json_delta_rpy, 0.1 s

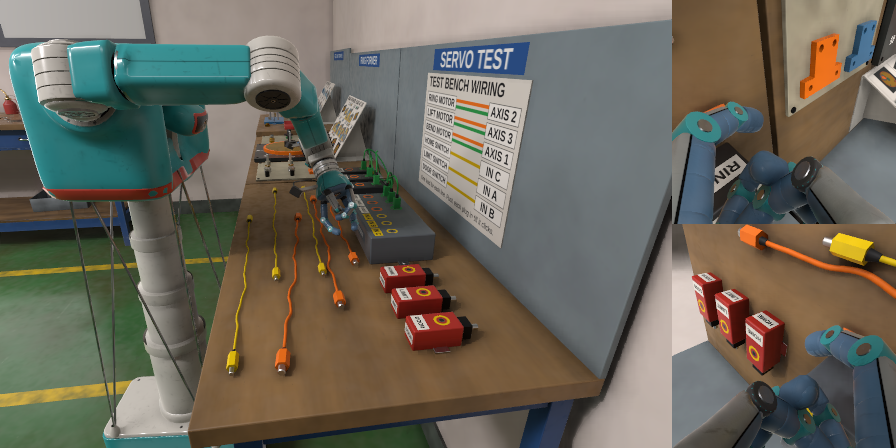R 495 -168 921, 31 -64 -70, 54 73 -43, 0, tips 0 26 79, 28 0 123, 0 28 123, 15 0 92. L 438 437 924, 11 71 -70, -72 54 43, 0, tips 0 -26 78, 28 0 123, 0 -28 123, 15 0 92. Base. Camera 425 -950 1256, 5 92 -39, 100 -6 0

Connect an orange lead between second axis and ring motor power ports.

{"right": {"position": {"x": 1.1, "y": 0.0, "z": -2.2}, "rotation": {"roll": 0.0, "pitch": 0.0, "yaw": 0.5}}, "left": {"position": {"x": 0.7, "y": 1.0, "z": -2.2}}}
